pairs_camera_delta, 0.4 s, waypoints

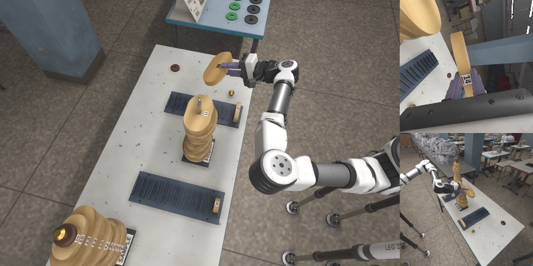R 94 -236 879, -84 -20 50, -31 -59 -74, 21. Base. Camera 1057, 1 -48 -88

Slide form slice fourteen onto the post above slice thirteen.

position x=-41 y=+36 z=-84 rotation rx=+7.4 ry=-15.4 rz=+4.4 grip=-21
